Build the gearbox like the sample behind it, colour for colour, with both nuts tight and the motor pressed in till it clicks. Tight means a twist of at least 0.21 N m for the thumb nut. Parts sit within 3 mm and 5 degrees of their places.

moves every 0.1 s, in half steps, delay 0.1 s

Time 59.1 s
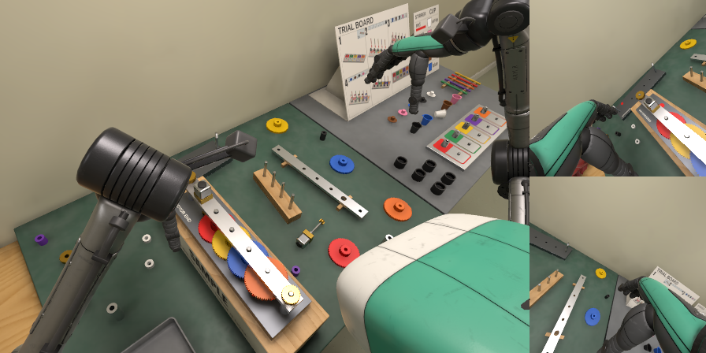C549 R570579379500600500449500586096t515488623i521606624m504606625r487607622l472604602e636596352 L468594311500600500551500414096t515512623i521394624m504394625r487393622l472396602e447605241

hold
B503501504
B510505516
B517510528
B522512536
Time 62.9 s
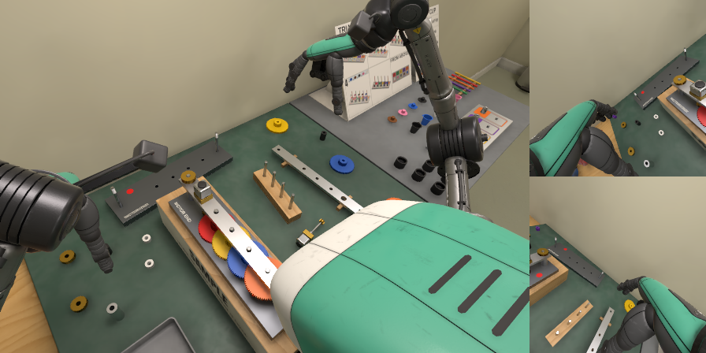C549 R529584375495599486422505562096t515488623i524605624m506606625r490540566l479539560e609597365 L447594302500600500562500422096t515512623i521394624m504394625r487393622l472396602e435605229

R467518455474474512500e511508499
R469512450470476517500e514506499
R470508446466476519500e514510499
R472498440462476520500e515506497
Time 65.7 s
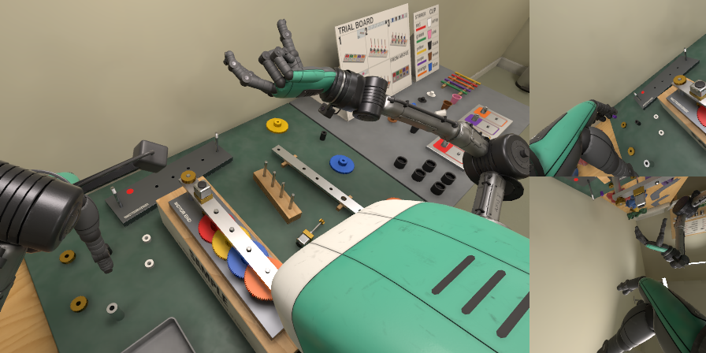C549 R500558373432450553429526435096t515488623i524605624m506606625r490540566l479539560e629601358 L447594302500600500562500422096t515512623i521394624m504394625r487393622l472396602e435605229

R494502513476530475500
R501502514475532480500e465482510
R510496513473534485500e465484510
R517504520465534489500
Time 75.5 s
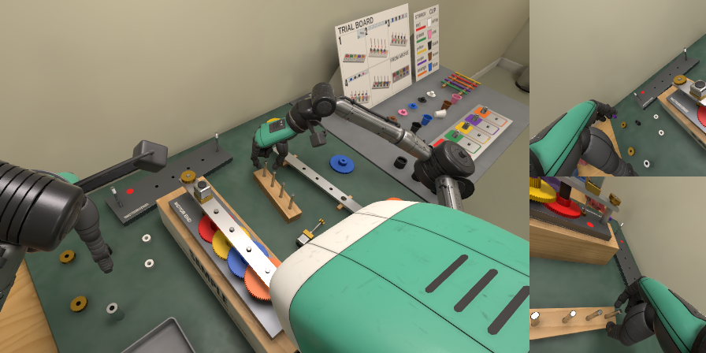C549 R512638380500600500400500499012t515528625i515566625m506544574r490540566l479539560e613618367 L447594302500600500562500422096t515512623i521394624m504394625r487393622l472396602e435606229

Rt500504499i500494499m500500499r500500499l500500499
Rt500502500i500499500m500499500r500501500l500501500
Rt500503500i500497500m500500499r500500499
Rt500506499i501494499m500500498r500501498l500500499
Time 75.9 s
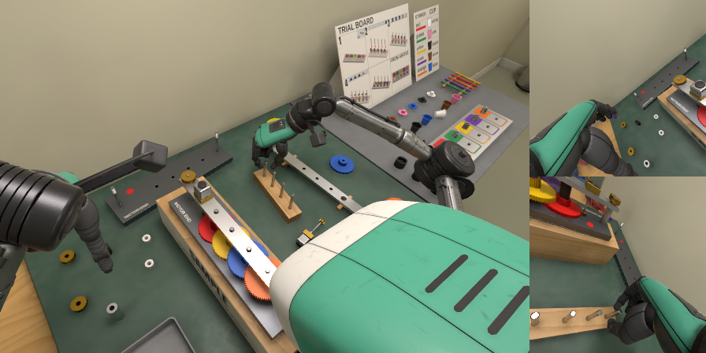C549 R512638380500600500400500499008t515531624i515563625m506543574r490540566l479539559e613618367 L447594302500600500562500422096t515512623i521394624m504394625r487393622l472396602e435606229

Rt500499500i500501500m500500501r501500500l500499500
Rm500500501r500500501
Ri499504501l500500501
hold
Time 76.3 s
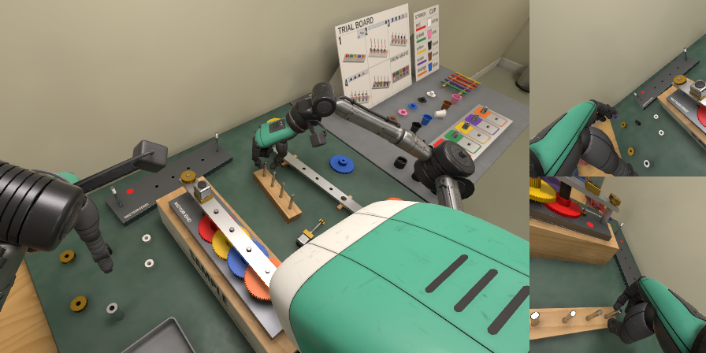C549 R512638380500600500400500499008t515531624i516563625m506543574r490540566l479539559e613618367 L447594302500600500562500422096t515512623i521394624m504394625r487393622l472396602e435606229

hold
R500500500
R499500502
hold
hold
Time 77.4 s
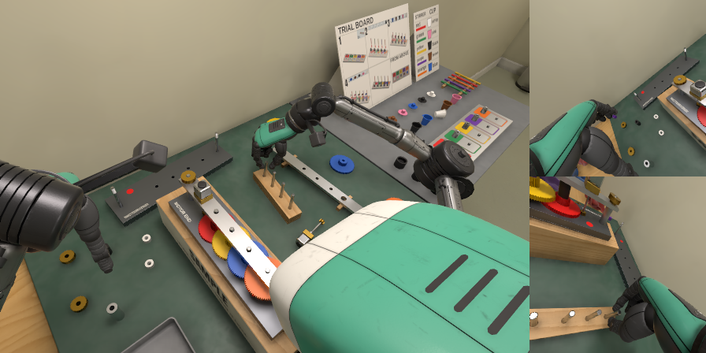C549 R512638380500600500400500499003t515533624i516558626m506544574r490540566l478539560e613618367 L447594302500600500562500422096t515512623i521394624m504394625r487393622l472396602e435606229

Rt499504500i500494499
Rt500501500i500496499
Rt500505498i501493497m500500499r500500499l501500499
Rt501510497i502489496m500500497r500500497l501500497
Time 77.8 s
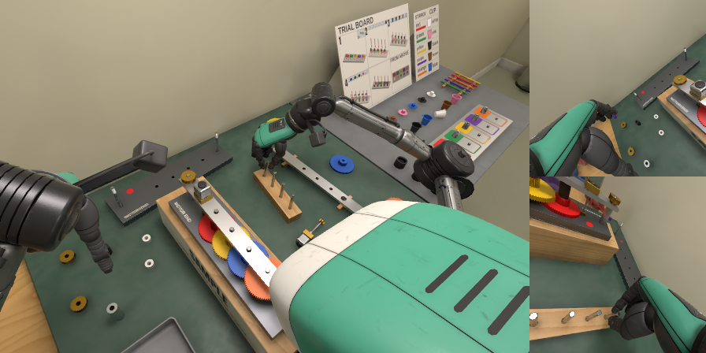C549 R512638380500600500400500499000t515535625i516555626m506544574r490540566l478539560e613618367 L447594302500600500562500422096t515512623i521394624m504394625r487393622l472396602e435606229

Rt501512496i502488495
Rt501512496m500500497r500500497
Rm500500497r500500497l501501497
Rm500500497
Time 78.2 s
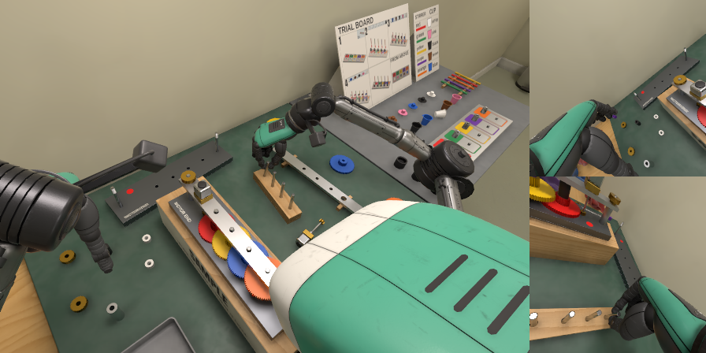C549 R512638380500600500400500499000t515536624i516554625m506544571r490540563l479539557e613618367 L447594302500600500562500422096t515512623i521394624m504394625r487393622l472396602e435606229

Ri502488496m500500497r500500497
Rm500500497r500500497l500500498
R500496500
R500492500m500500497r500501497l500500498
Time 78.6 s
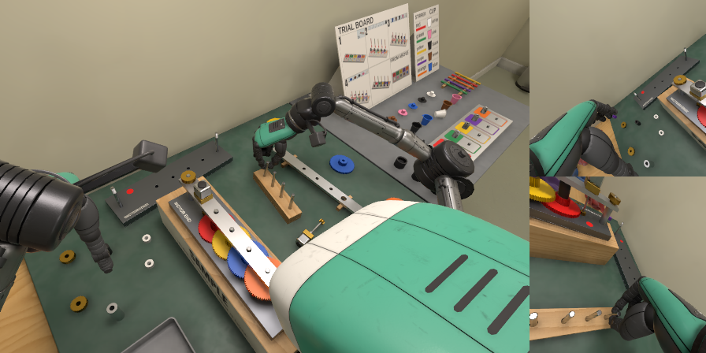C549 R512638380500600500400500499000t515536624i516554626m506544567r490540559l479540553e613618367 L447594302500600500562500422096t515512623i521394624m504394625r487393622l472396602e435606229

R501486498
R501478498
R498470499m500501498r500501499l500501499e493484499
R498462499
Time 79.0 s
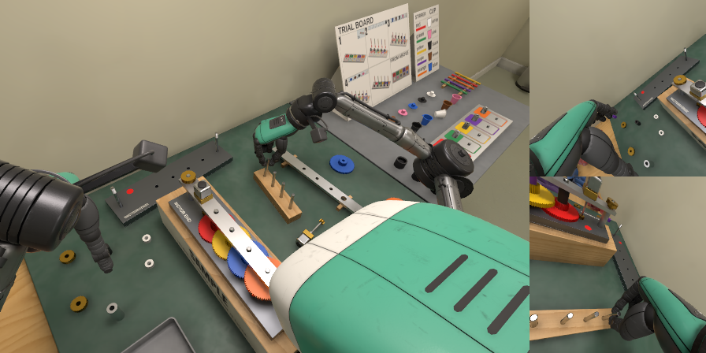C549 R512634380500600500400500499000t515536624i516554626m506544564r490541557l479540552e612616367 L447594302500600500562500422096t515512623i521394624m504394625r487393622l472396602e435605229

R494456501
R487458503500502500500t502511497r499501499l500501499
R473462504500504500500
R456472505500506500500
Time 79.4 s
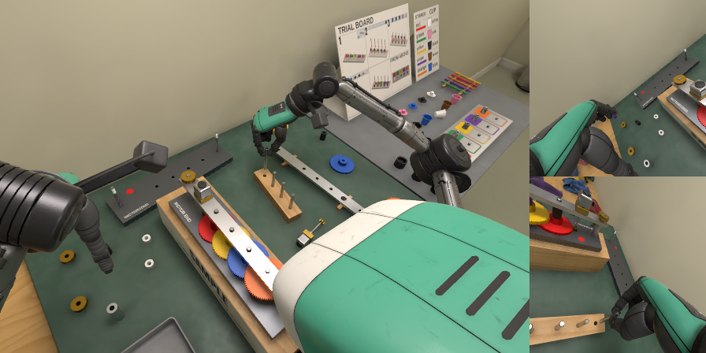C549 R509625381500600500400500500000t515536624i516554626m506545563r490542556l478542551e607613368 L447594302500600500562500422096t515512623i521394624m504394625r487393622l472396602e435605228

R442482507500508500500
R434488507500510500500
R430494509501512498500
R429494511502512501500e437480497
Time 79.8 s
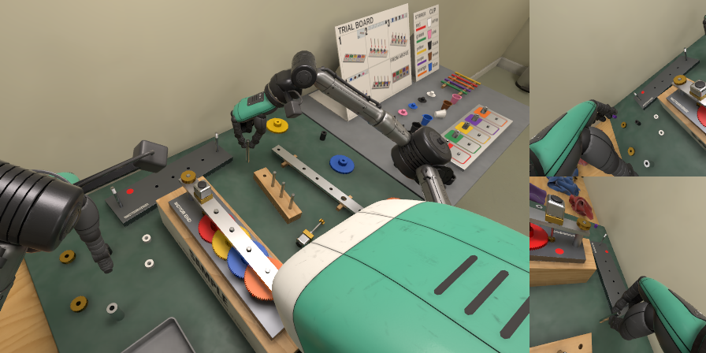C549 R497623382500600499400500506000t515536624i516554626m506545563r490542556l478542551e597610369 L447594302500600500562500422096t515512623i521394624m504394625r487393622l472396602e435605229

R428494508502510501500
R431496505502510501500
R432500498502510501500
R434502489502508501500
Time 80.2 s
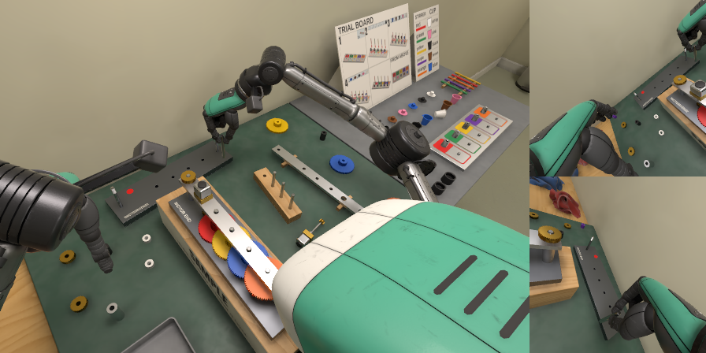C549 R481622384501600499401501514000t515536624i516554626m506545563r490542556l478542551e582607368 L447594302500600500562500422096t515512623i521394624m504394625r487393622l472396602e435605229

R434502479502506501500
R435504472502506501500
R436504467502506501500
R436502467502504501500e448486475
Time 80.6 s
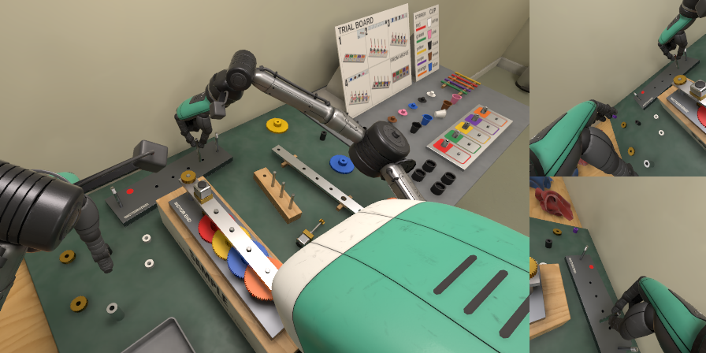C549 R467623379501600500402501519000t515536624i516554626m506545563r490542556l478542551e569605364 L447594302500600500562500422096t515512623i521394624m504394625r487393622l472396602e435605229

R436500467502504501500
R437500466502506501500
R439500467
R443502471502504501500
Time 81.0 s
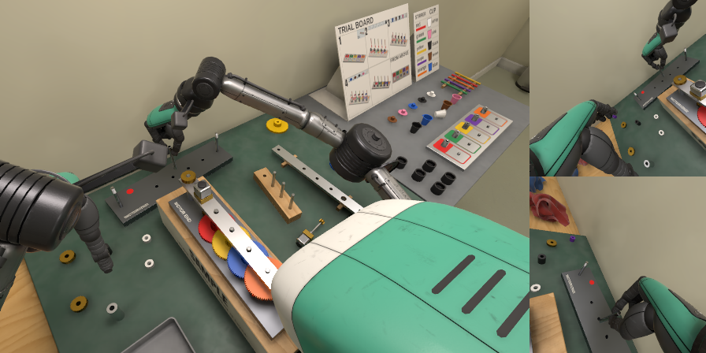C549 R452623372500600500402500522000t515536624i516554626m506545563r490542556l478542551e556602358 L447594302500600500562500422096t515512623i521394624m504394625r487393622l472396602e435605229

R455508476500504500500
R470518486
R484524494
R493524496
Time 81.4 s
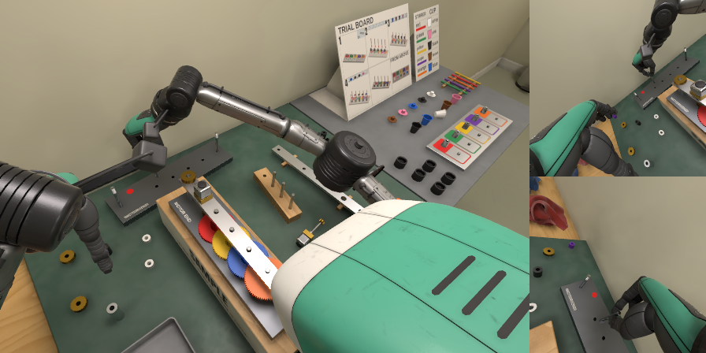C549 R444626368501600500403501524000t515536624i516554626m506545563r490542556l478542551e547602351 L447594302500600500562500422096t515512623i521394624m504394625r487393622l472396602e435605229

R497520497500502503500
R500514500
R500508500
R500502500
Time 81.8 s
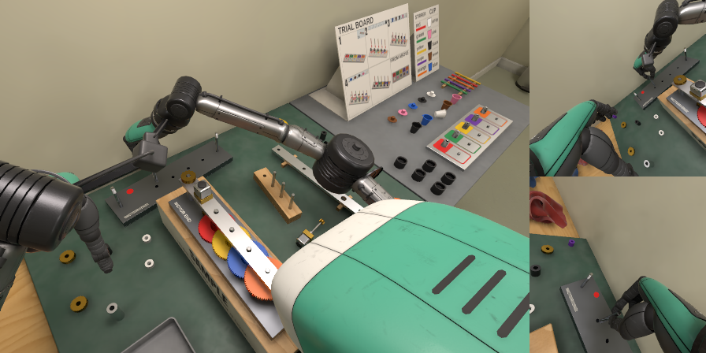C549 R443630368500600500403500525000t515536624i516554626m506545563r490542556l478542551e547605352 L447594302500600500562500422096t515512623i521394624m504394625r487393622l472396602e435605229

hold
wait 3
R503496500
hold
hold
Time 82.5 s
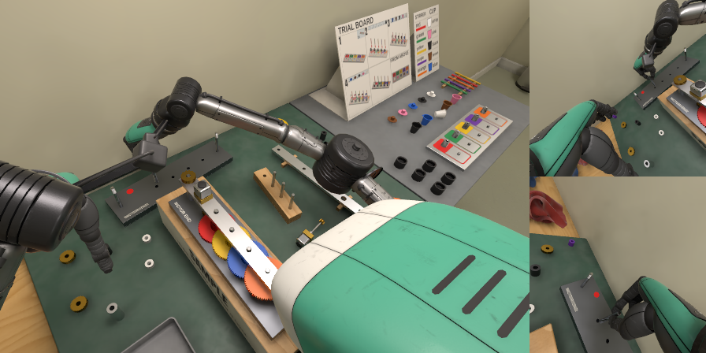C549 R443630368500600500403500525000t515536624i516554626m506545563r490542556l478542551e547605352 L447594302500600500562500422096t515512623i521394624m504394625r487393622l472396602e435605229

hold
R498502499
R498506499
R498510499499500502500
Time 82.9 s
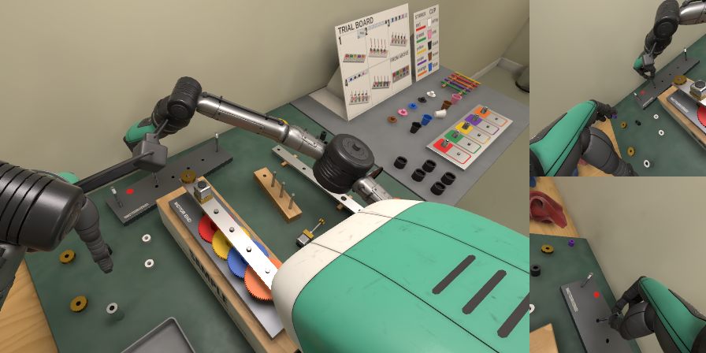C549 R443630368500600500403500525000t515536624i516554626m506545563r490542556l478542551e547605352 L447594302500600500562500422096t515512623i521394624m504394625r487393622l472396602e435605229

R497512500497500503500
R499510502
R500506500t503511496i502489496r500501500
hold
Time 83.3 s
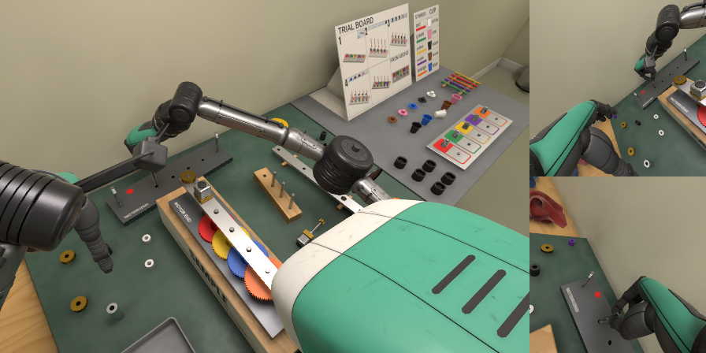C549 R442633368498600499403499525000t515536624i516554626m506545563r490542556l478542551e548607352 L447594302500600500562500422096t515512623i521394624m504394625r487393622l472396602e435605229

hold
hold
R500502500499500502500
R500506500497500503500e506498505
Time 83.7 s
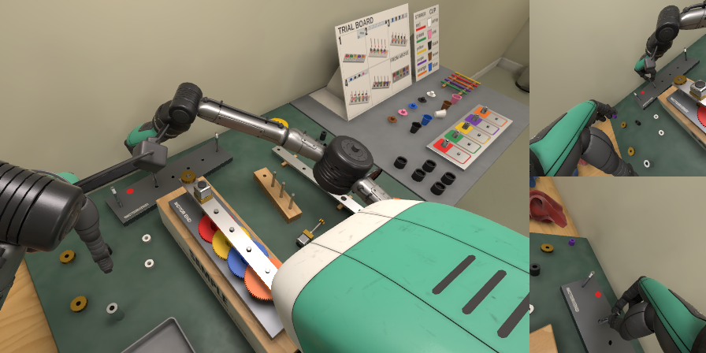C549 R442633368498600499403498525000t516536624i516554626m506545563r490543556l478542551e548607353 L447594302500600500562500422096t515512623i521394624m504394625r487393622l472396602e435605229

Rt501507498i501492497
R502500501t500504499i500495498m500500501l500500501
R502502501i501495498m500500502r500499502l501499502
R500504500
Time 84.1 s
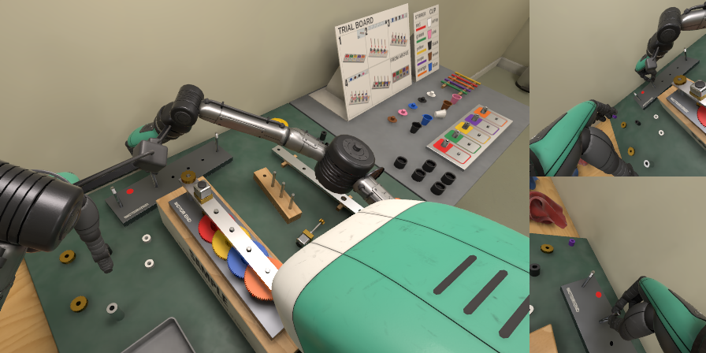C549 R442634368497600498403498525000t516536624i516554626m506545564r490543556l478542551e549607353 L447594302500600500562500422096t515512623i521394624m504394625r487393622l472396602e435605229

R500504500m500499502r500499502l501499502
R501504498
R501504498
R502506501
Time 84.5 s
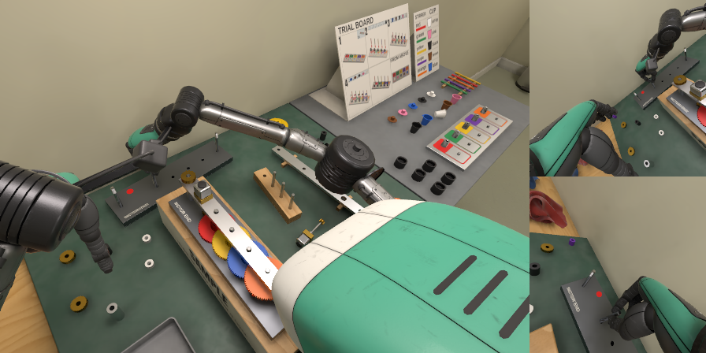C549 R442635368497600498403497525000t516536624i517554626m506544566r490542559l479541553e549607353 L447594302500600500562500422096t515512623i521394624m504394625r487393622l472396602e435605229

Rt501506498i501493498
R500504500t501508498i501492498
Rt499503499
Rt500504499i501495498m500501499r500500499l500500499
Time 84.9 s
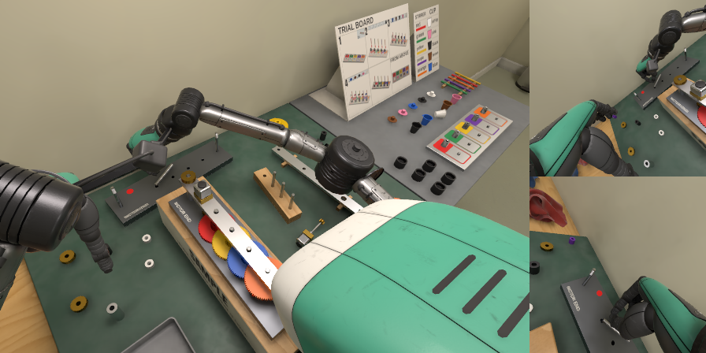C549 R442636368497600498403498525000t516539623i517550625m506544566r490542559l479541553e549608354 L447594302500600500562500422096t515512623i521394624m504394625r487393622l472396602e435605229

Rt499501501i500500501m500500508r500498507l500499506
Rt499502501
Rt499503501
Rt500505500
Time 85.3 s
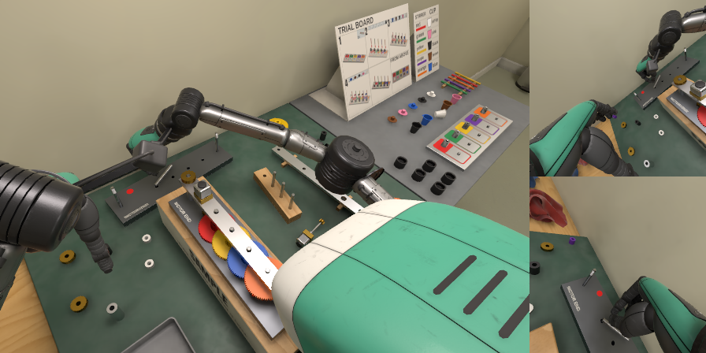C549 R442636368497600498403498525000t515539625i517552626m506544573r490540565l478539558e549608354 L447594302500600500562500422096t515512623i521394624m504394625r487393622l472396602e435605229

R501496498t500504500i500499500
R501490498t500500499i499502500
R500480500501500498500t500496500i499504500
R500468500t500495499i499504499
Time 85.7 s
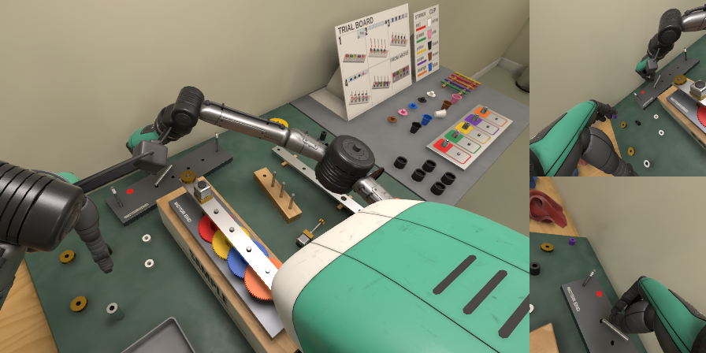C549 R442635368497600498403498525000t515540625i516553626m506544574r490540566l478540559e549607354 L447594302500600500562500422096t515512623i521394624m504394625r487393622l472396602e435605229

R504458501503498497500
R512452505503498497500
R525456510503498497500t500499500
R541464519501496498500
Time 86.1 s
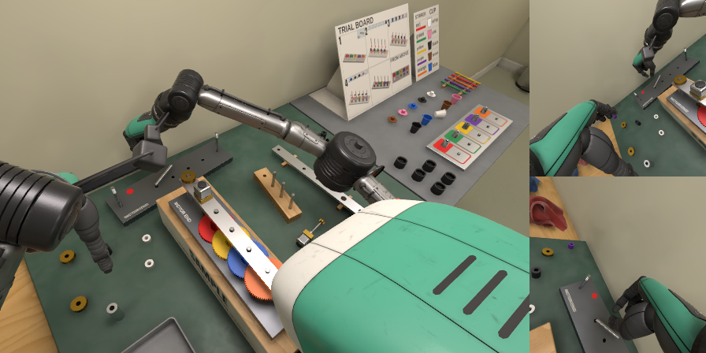C549 R444626369499600499403499524000t515536624i516557625m506544574r490540566l478540559e547603351 L447594302500600500562500422096t515512623i521394624m504394625r487393622l472396602e435605229

R558476525501494498500
R572488529500494500500
R578494531500494500500e572506545
R578494534498492499500
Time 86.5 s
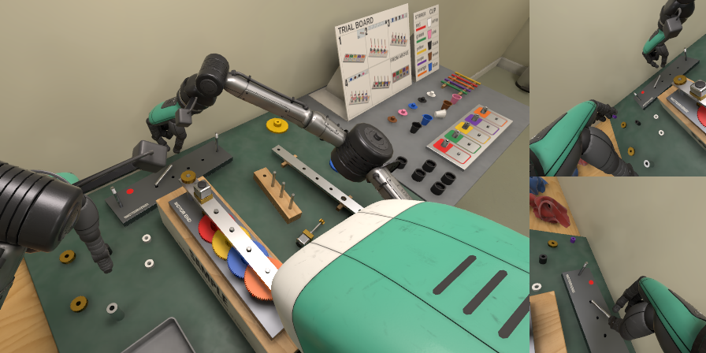C549 R457621374499600500402499520000t515535624i516557625m506544574r490540566l478540559e557603358 L447594302500600500562500422096t515512623i521394624m504394625r487393622l472396602e435605229

R578492534498492499500
R578496534498492499500
R579496527498492499500
R578500516498492499500e571508518
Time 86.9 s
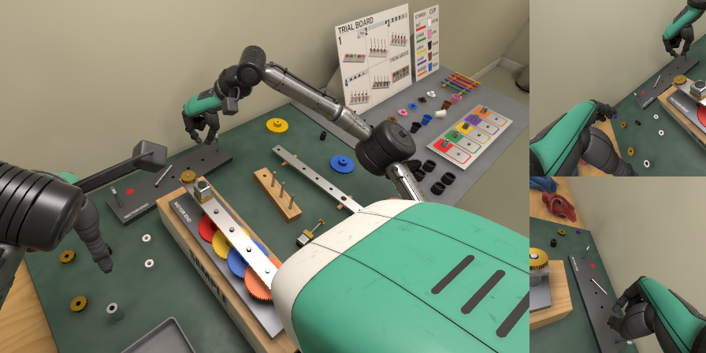C549 R477620382500600500401500514000t515535624i516557625m506544574r490540566l478540559e576606367 L447594302500600500562500422096t515512623i521394624m504394625r487393622l472396602e435605229

R578502500500492500500
R578504484500492500500
R579506474498492499500
R578506472498490499500
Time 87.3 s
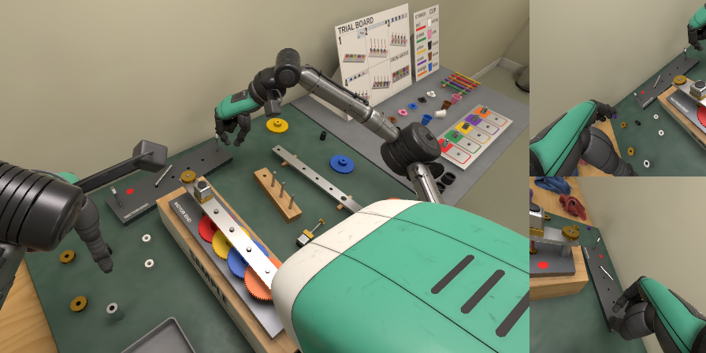C549 R494621380499600500400499508000t515535624i516557625m506544574r490540566l478540559e594609369 L447594302500600500562500422096t515512623i521394624m504394625r487393622l472396602e435605229

R580506470500490497500
R580504470500490497500
R571510471498492499500
R559518476498494499500e560508487
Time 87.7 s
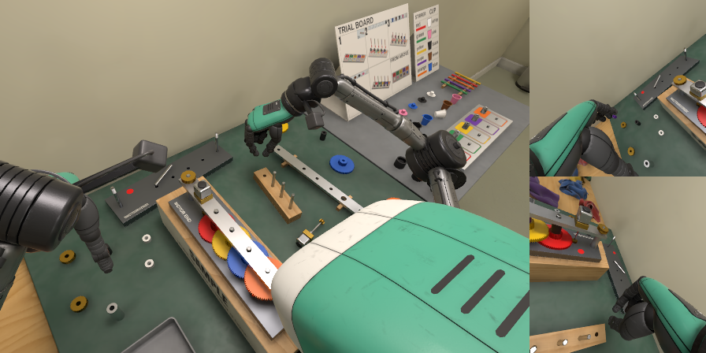C549 R511623373499600501400499501000t515535624i516557625m506544574r490540566l478540559e609612368 L447594302500600500562500422096t515512623i521394624m504394625r487393622l472396602e435605229

R541526485498496499500
R521530494
R508528499498498499500
R503520500
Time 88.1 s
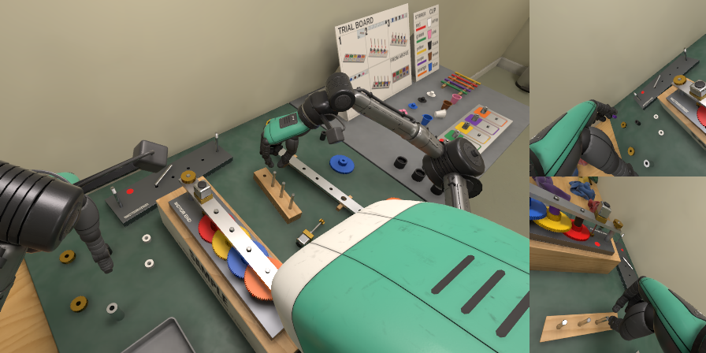C549 R516628371500600501400500499000t515535624i516557625m506544574r490540566l478540559e616614366 L447594302500600500562500422096t515512623i521394624m504394625r487393622l472396602e435605229

R501512498
hold
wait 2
Rt500494500m499498501
Rm499501503
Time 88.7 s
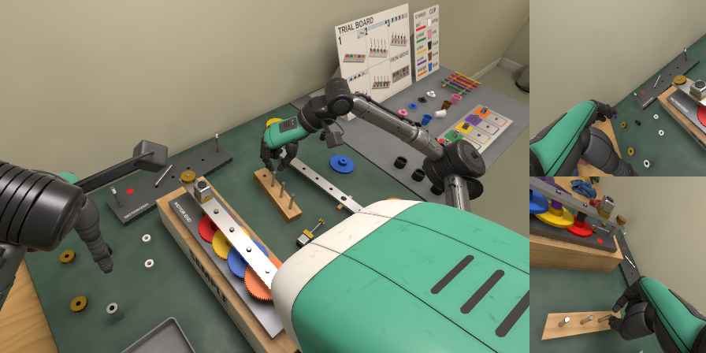C549 R517630371500600500400500499000t515535624i516557625m506544574r490540566l478540559e617615365 L447594302500600500562500422096t515512623i521394624m504394625r487393622l472396602e435605229

Rt500493500
Rt499492500m500501503
Rt499492500m500501503
Rt499493500m500501503
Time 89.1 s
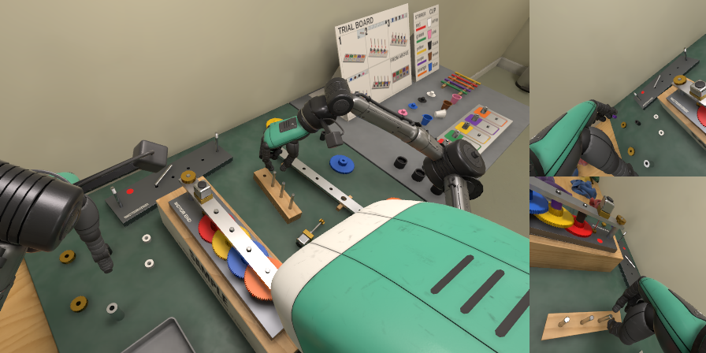C549 R517630371500600500400500499008t515528624i516558625m506544577r490540566l478540559e617615365 L447594302500600500562500422096t515512623i521394624m504394625r487393622l472396602e435605229

Rm500501503
Rm500501503
hold
Rm500500502
Rm500500502
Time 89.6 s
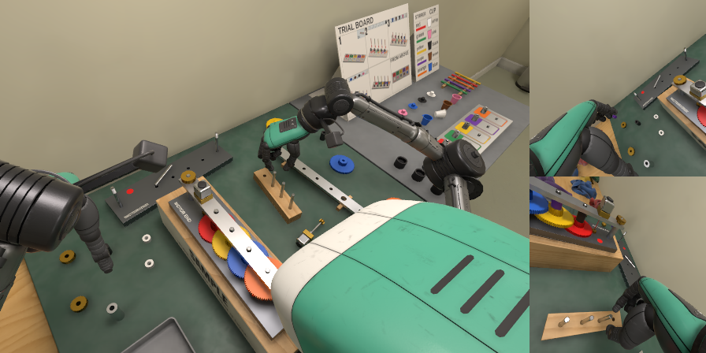C549 R517630371500600500400500499016t514521624i516558625m506545582r490540566l478540559e617615365 L447594302500600500562500422096t515512623i521394624m504394625r487393622l472396602e435605229

hold
Rm500498500
Rm500499501
Rm500500502
Rm500500502
Rm500500502
hold
Rm500500502
hold
hold
Rm500500502
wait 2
Ri501503500m500497500
Rm500502503
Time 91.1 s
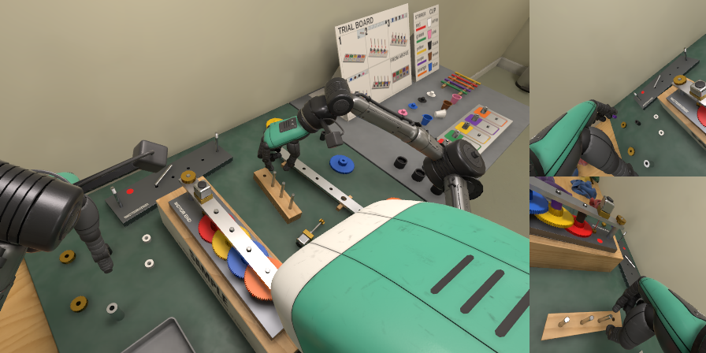C549 R517630371500600500400500499015t514521624i516558625m506544589r490540566l478540559e617615365 L447594302500600500562500422096t515512623i521394624m504394625r487393622l472396602e435605229

Ri501502500
Ri501500500m500502503
Rm499502503
Ri501499500
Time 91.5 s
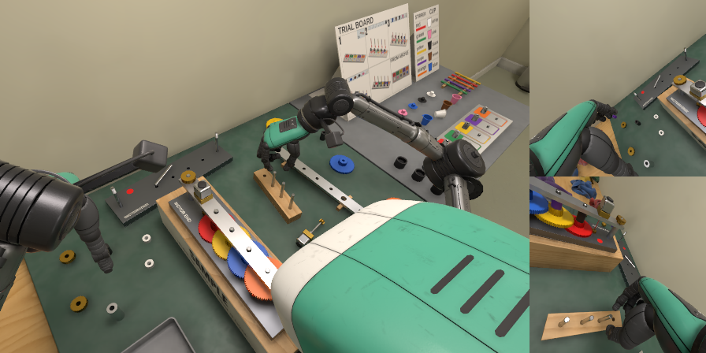C549 R517630371500600500400500499017t514521624i517560625m506545592r490540566l478540559e617615365 L447594302500600500562500422096t515512623i521394624m504394625r487393622l472396602e435605229

Ri501500500m500501502
Ri501500500m500500502
Ri501500500
Ri501500500m500500502
Ri501500500m500500502
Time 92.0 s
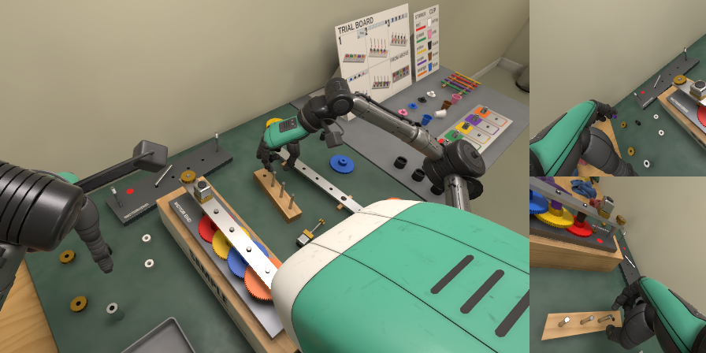C549 R517630371500600500400500499017t514521624i519559625m505546596r490540566l478540559e617615365 L447594302500600500562500422096t515512623i521394624m504394625r487393622l472396602e435605229

Ri501500500
R500500500i502500500m500501505
R500506500
R500510500m500501505
Rm500501504
Rm500501504
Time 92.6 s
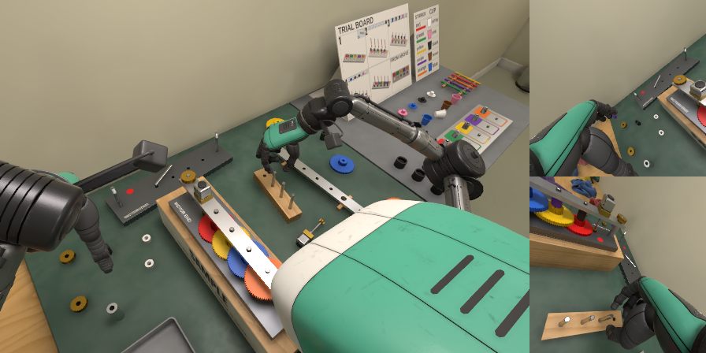C549 R517632371500600500400500499017t514521624i521559625m505547601r490540566l478540559e618615365 L447594302500600500562500422096t515512623i521394624m504394625r487393622l472396602e435605229

Rm500501504
R500500500m500501504
Rm500501504
Rm500501504
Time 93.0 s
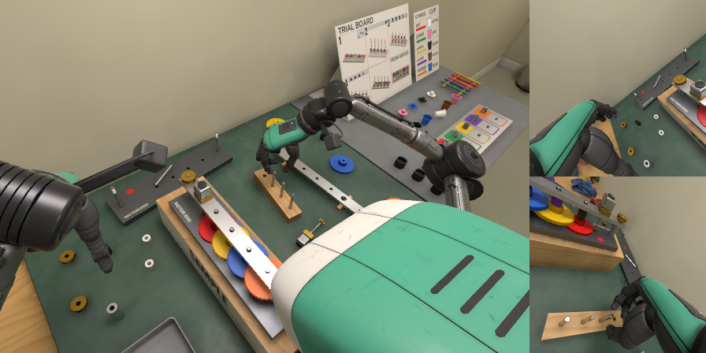C549 R517632372500600500400500499018t514521624i521559625m505548606r490540566l478540559e618615365 L447594302500600500562500422096t515512623i521394624m504394625r487393622l472396602e435605229

Rm500501504
Rm500501504
R500500500m499502504
Rm499502504
Rm499502504
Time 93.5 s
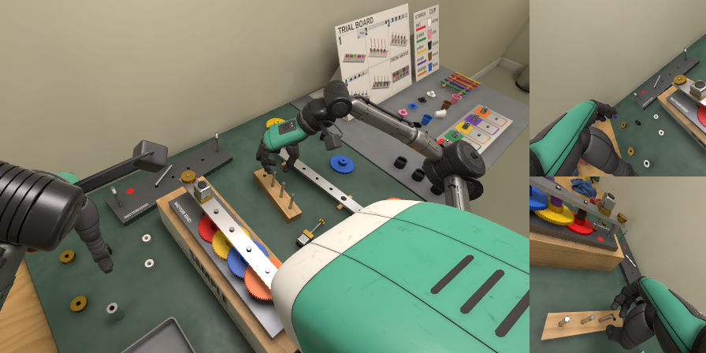C549 R517632372500600500400500499019t514521624i521559625m505551614r490540566l478540559e618616365 L447594302500600500562500422096t515512623i521394624m504394625r487393622l472396602e435605229

Rm500502504
Rm500503504
Rm500503504
Rm500503504
Rm500503504
Rm500503504
Rm500503503
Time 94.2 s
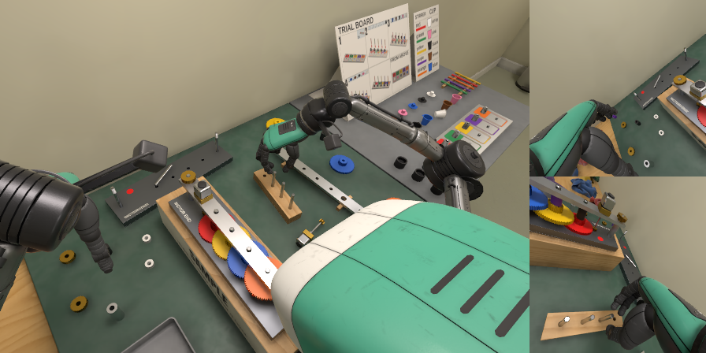C549 R517632372500600500400500499022t514521624i521559625m504557623r490540566l478540559e618616365 L447594302500600500562500422096t515512623i521394624m504394625r487393622l472396602e435605229

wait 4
Rt501507500i500496500m500496500
hold
Rm500497500
Rt500502500
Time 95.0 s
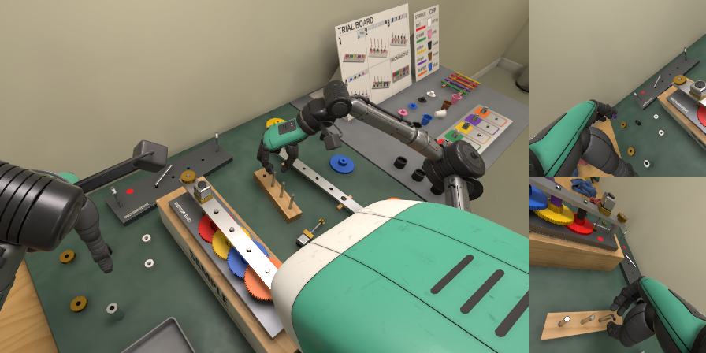C549 R517632372500600500400500499015t514527624i521556625m504556625r490540566l478540559e618616365 L447594302500600500562500422096t515512623i521394624m504394625r487393622l472396602e435605229

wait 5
R500502497
R500508497
R500514497
R500518497
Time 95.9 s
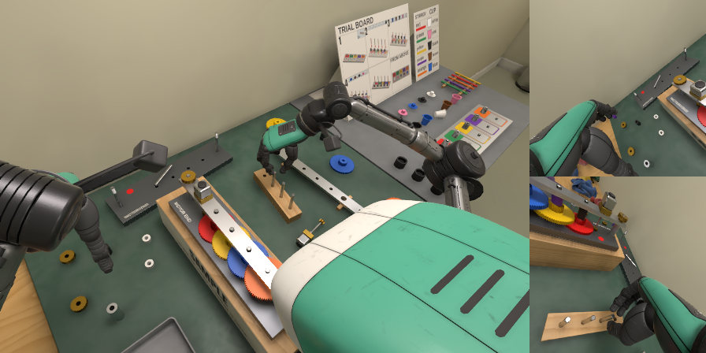C549 R516633371500600500400500499013t514528624i521555625m504556625r490540566l478540559e618616365 L447594302500600500562500422096t515512623i521394624m504394625r487393622l472396602e435605229

R500520497
R500520497
R500516497
R500510500
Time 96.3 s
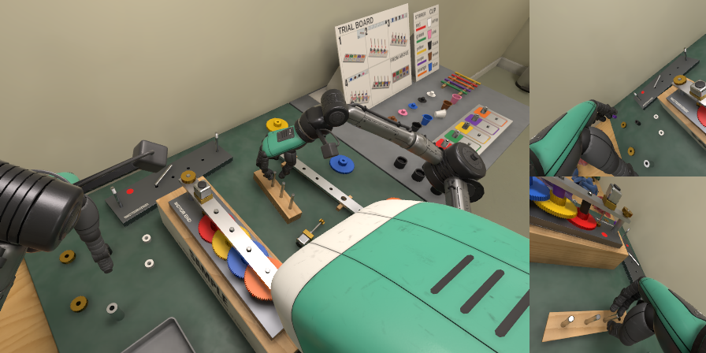C549 R516638371500600500400500499013t514528624i521555625m504556625r490540566l478540559e619617365 L447594302500600500562500422096t515512623i521394624m504394625r487393622l472396602e435605229

hold
hold
hold
R504500498
R508500499
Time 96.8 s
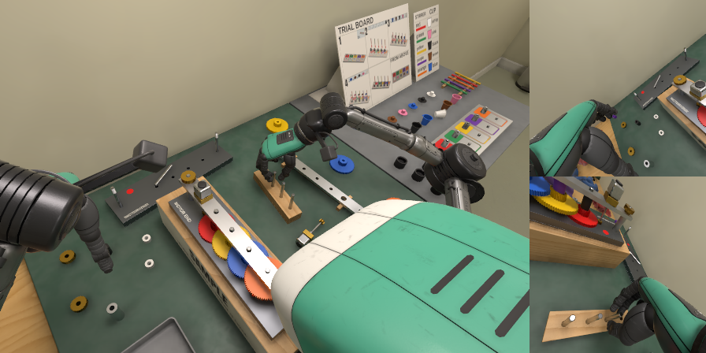C549 R516639371500600500400500499013t514528624i521555625m504556625r490540566l478540559e619618365 L447594302500600500562500422096t515512623i521394624m504394625r487393622l472396602e435605229

hold
hold
hold
Rt499502501
hold
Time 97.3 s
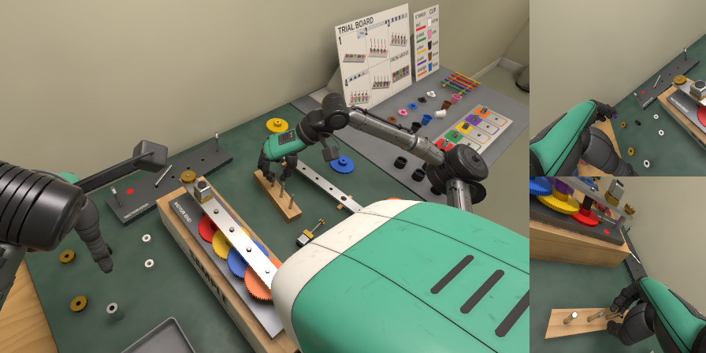C549 R517639371500600500400500499013t514528625i521555625m504556625r490540566l478540559e620618365 L447594302500600500562500422096t515512623i521394624m504394625r487393622l472396602e435605229

Rt499502501
Rt500505500
Rt501506500
Rt501506499
